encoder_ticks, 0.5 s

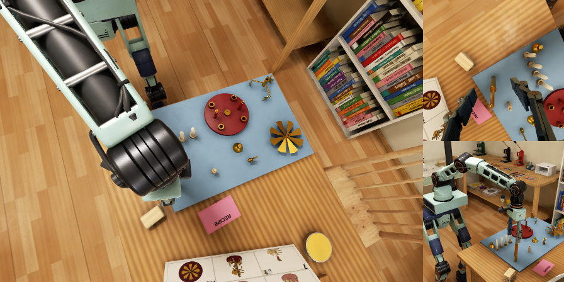R joints 1 56 22 54 -20 74 -58, 677 86 193, -1 -3 -100, -97 24 0, 76. Torso joints 346. Base. Camera 737 123 701, -22 19 -96, 36 93 10
2063,2684,2294,2666,1816,2884,1384,76,346,0,0,2048

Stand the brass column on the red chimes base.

2058,2711,2301,2631,1824,2885,1379,76,346,0,0,2048
